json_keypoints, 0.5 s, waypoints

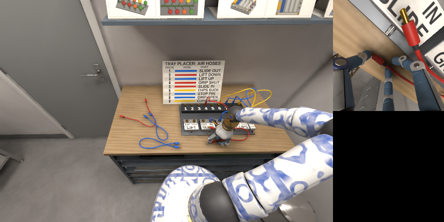R 392 -152 16, 0 4 -100, 22 -98 -4, 39, tips 0 -49 146, 15 9 147, -15 9 147. Base. Head 0 50. Camera 17 151 736, 64 0 -77, 0 -100 0
{"arm": {"points": [392.2, -156.6, 136.0, 385.8, -122.8, 17.2, 398.7, -180.7, 14.9], "thumb": [0.0, -48.6, 146.2], "index": [14.9, 8.6, 146.6], "middle": [-15.0, 8.7, 146.7]}, "base": [0.0, 0.0, 0.000], "head": [0.000, 0.873]}

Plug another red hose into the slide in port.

{"arm": {"points": [392.1, -156.4, 135.1, 386.5, -126.9, 16.1, 397.7, -177.4, 14.3], "thumb": [0.0, -48.1, 147.2], "index": [9.9, 5.3, 146.7], "middle": [-9.9, 5.4, 146.8]}, "base": [0.0, 0.1, 0.000]}
